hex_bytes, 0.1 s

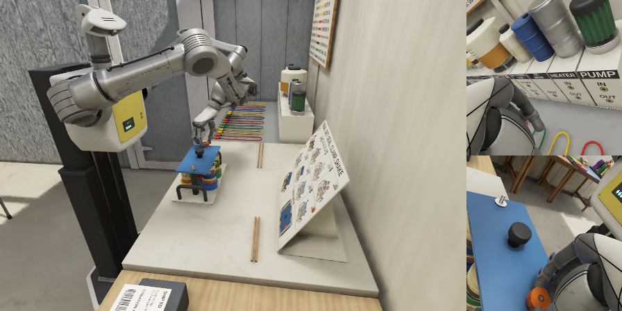R -130 443 993, -1 100 1, -82 -1 -57, 19, tips 16 33 134, 26 69 135, 6 67 134, -11 47 60. L 82 366 1356, -1 100 0, -76 -1 -65, 19, tips 16 -26 123, 17 -76 123, 7 -47 80, -11 -43 71. Base. Camera 583, -1 46 89, 100 2 0

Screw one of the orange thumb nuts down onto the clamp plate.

8057FB80081A805A88F62800800800800800800800800800800800800800800800800800800CF2800800800800800800800800800800800800800800800
